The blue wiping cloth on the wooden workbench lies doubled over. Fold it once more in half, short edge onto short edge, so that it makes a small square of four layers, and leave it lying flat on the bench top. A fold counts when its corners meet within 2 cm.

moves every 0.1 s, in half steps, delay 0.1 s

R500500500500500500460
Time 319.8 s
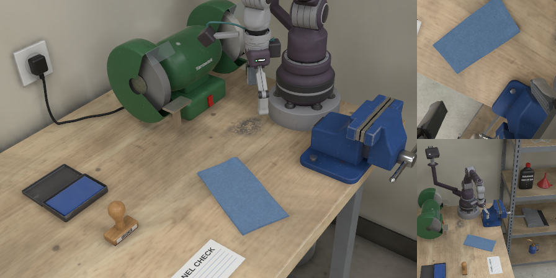C536 R515615440500600500490500599092e535563482

R501510488499498504460
R505524470497492510460
R507548448495486517500
R508568429493480525460
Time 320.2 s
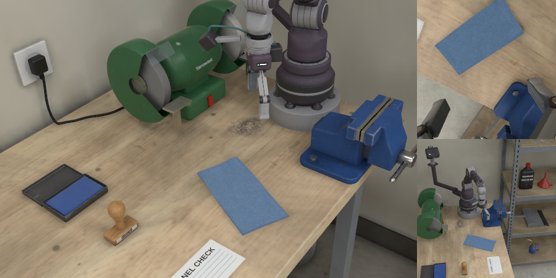C536 R515617437497600499488500599084e536564481

R509586419492478529462
R510598417490476533500
R510608424490474533500
R510614430490474535500
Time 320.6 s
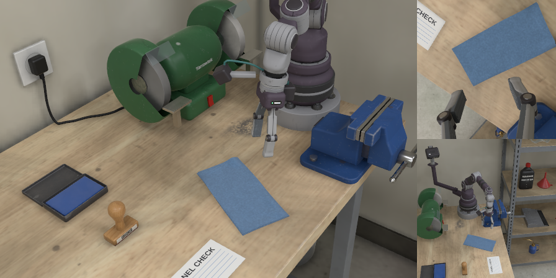C536 R516631425483598495476501597048e538570472

R508614444490474533500
R504608457491476531500
R503594470493480525500
R502578480494484521500
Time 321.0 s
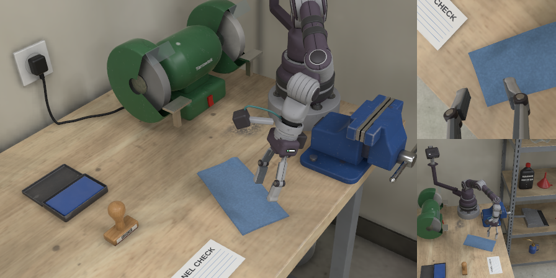C536 R517648416468594487463500593042e539582463

R501554488
R500530494498494508500
R501514498
hold
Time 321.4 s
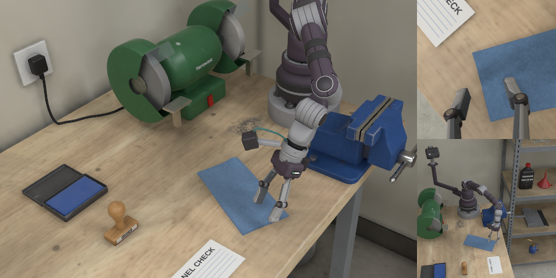C536 R517656414461591484458499591042e539590460

R500502500
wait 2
R500502500
R500504500e494510498
R500508500e492512498
